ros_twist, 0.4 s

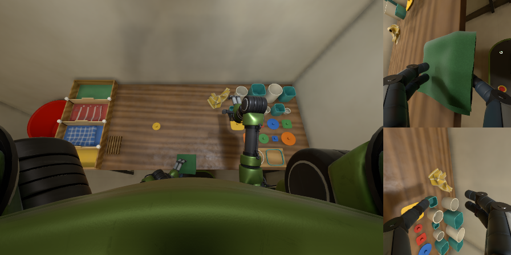R 494 -209 256, 72 12 -69, 70 -6 72, 65, tips 0 -42 146, 12 41 147, -12 41 147. L 206 50 1, 61 -47 -64, -72 1 -69, 66, tips 0 42 146, 12 -41 146, -12 -41 147. Base. Head 0 69. Camera 87 0 986, 36 0 -93, 0 -100 0

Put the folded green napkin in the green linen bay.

right_twist: {linear: {x: 0.000, y: 0.000, z: 0.000}, angular: {x: 0.00, y: 0.00, z: 0.00}}
right_gripper: {position: 0.066}
right_thumb: {thumb_x: 0.000, thumb_y: 0.000, thumb_z: 0.000}
right_index: {index_x: 0.000, index_y: 0.000, index_z: 0.000}
right_middle: {middle_x: 0.000, middle_y: 0.000, middle_z: 0.000}
left_twist: {linear: {x: -0.003, y: -0.002, z: 0.022}, angular: {x: 0.00, y: 0.00, z: 0.00}}
left_gripper: {position: 0.066}
left_thumb: {thumb_x: 0.000, thumb_y: 0.000, thumb_z: 0.000}
left_index: {index_x: 0.000, index_y: 0.000, index_z: 0.000}
left_middle: {middle_x: 0.000, middle_y: 0.000, middle_z: 0.000}
cmd_vel: {linear: {x: 0.000, y: 0.000}, angular: {z: 0.000}}
head: {pan: 0.00, tilt: 0.00}
